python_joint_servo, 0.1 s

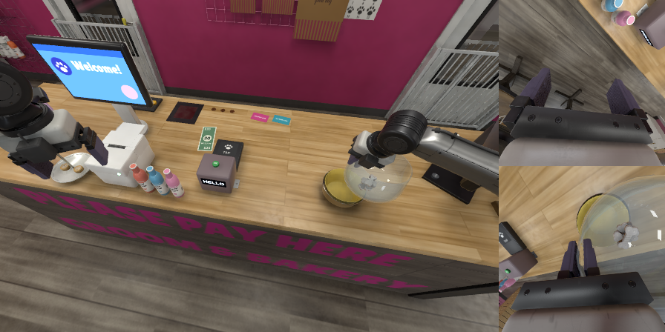R joints 61 78 -62 113 73 -78 81, 481 -447 205, 32 -3 -95, -69 -70 -21, 10. L joints 87 36 -63 86 86 -115 48, 581 230 357, 0 0 -100, 0 -100 0, 94. Torso joints 358. Camera 230 -24 678, 56 -19 -80, -32 -95 0
right.servo_j([1.071, 1.367, -1.080, 1.978, 1.269, -1.354, 1.409])
right.gripper.move(0.010)
left.servo_j([1.524, 0.624, -1.104, 1.493, 1.493, -2.006, 0.843])
left.gripper.move(0.094)
torso.move(0.358)

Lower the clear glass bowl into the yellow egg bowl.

right.servo_j([1.086, 1.258, -1.080, 1.902, 1.223, -1.395, 1.418])
right.gripper.move(0.000)
left.servo_j([1.523, 0.624, -1.103, 1.495, 1.493, -2.005, 0.845])
